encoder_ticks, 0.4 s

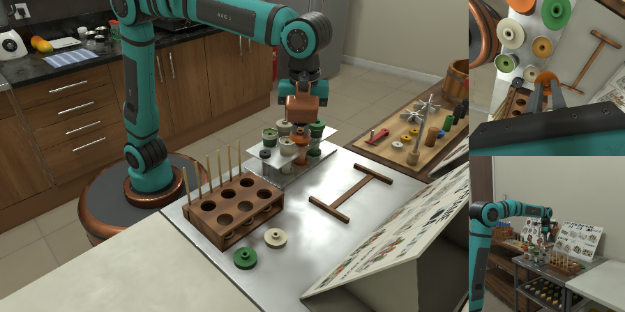R joints 6 9 90 0 81 64, 745 -72 157, 0 -1 -100, 94 34 0, 17. Camera 997 -751 570, -46 69 -56, 85 52 -5
2115,2149,3068,2043,2974,2780,17

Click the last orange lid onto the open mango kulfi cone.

2055,2127,3096,2047,2969,2839,0
